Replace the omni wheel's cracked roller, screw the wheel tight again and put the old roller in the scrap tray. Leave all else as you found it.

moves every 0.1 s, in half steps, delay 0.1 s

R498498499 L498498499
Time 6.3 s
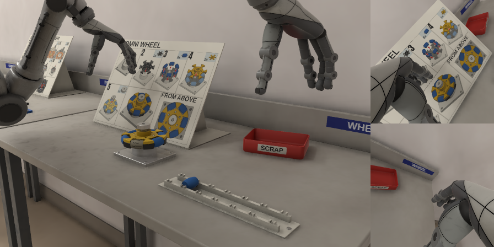C516 R547524405500600500591500541104t509490633i525612635m507613635r489613631e518479307 L449531512500600500409500459104t509510633i525388635m506387635r489387631e376551496

hold
Rr500489501
Rr499455493
Ri501500500r499437468
Rr500448443
Rr500477450
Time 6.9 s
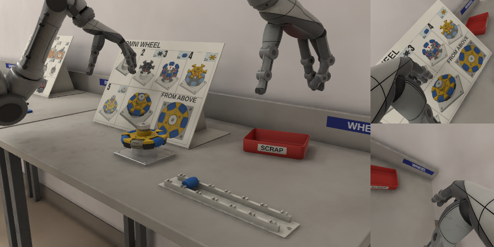C516 R547524405500600500591500541104t509490633i525612635m507613635r488555611e518479307 L449531512500600500409500459104t509510633i525388635m506387635r489387631e376551496

Rr501496474
Rr501500492
Rr501500498
hold
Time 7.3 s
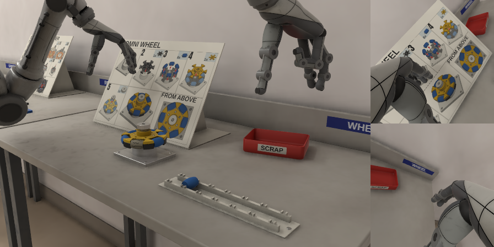C516 R547524405500600500591500541104t509490633i526612635m507613635r489543571e518479307 L449531512500600500409500459104t509510633i525388635m506387635r489387631e376551496

Lr499511501
Lr499545493
Li501500500r500563468
Lr501553444
Lr502523451
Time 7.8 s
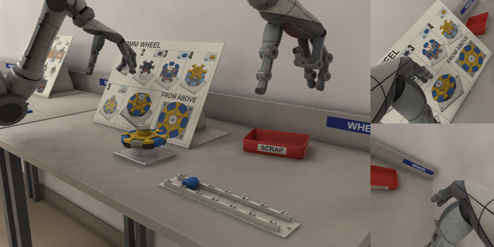C516 R547524405500600500591500541104t509490633i526612635m507613635r489543571e518479307 L449531512500600500409500459104t509510633i525388635m506387635r487445611e376551496

Lr501504474
Lr500500492
Lt500498501i500501500r500500497
L500500493500510500500t501494501i500504501m500504500e487492510
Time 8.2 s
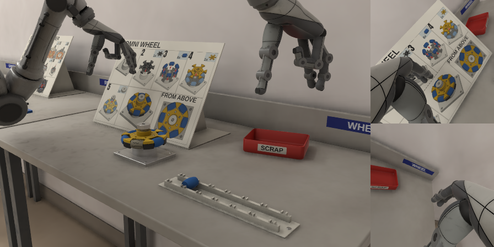C516 R547524405500600500591500541104t509490633i526612635m507613635r489543571e518479307 L449531512500600500409500459104t509510633i526388635m506387635r489457572e376551496

L505500486500528500500t501491501i500507501m500507500e462478529
L510502477500548500500t502490500i500510500m500510500e436454554
L515504471500566500500i500511500m500511500e417428575
L517506465498576499500i500509499m500511500e436426567
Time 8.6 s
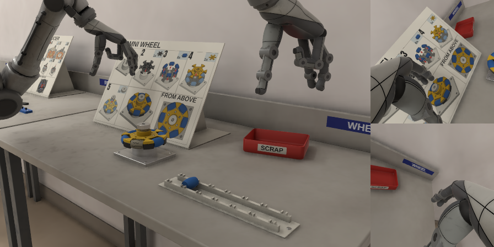C516 R547524405500600500591500541104t509490633i526612635m507613635r489543571e518479307 L451532509499600501402499482085t510499636i526398636m506396635r489457571e365542506

L517504462497580498500t500498499i500509500m500511500e477450543
L518506461497582498500t501495500i500510500m500510500e512472527
L521506460497584498500t501491500i500510500m500510500e533478523
L522504461498584499500t502490500i500511500m500511500e547478524
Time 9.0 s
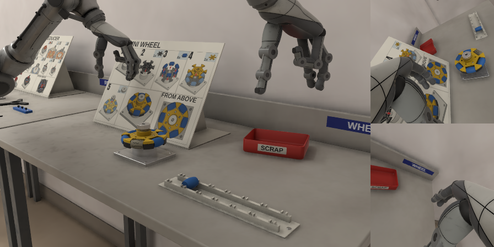C516 R547524405500600500591500541104t509490633i526612635m507613635r489543571e518479307 L455534501499600501408499539068t511494634i526411636m506410635r489457571e364533514

L521502460498582499500t502489500i500505500m500505500e558478522
L521504460498582499500t502490500i500504500m500504500e554460534
L521504460497584500500t501487499i499507499m500507499r500500499e558446540
L519504462497584500500t500501500i500501500m500502500r501500500e562436540
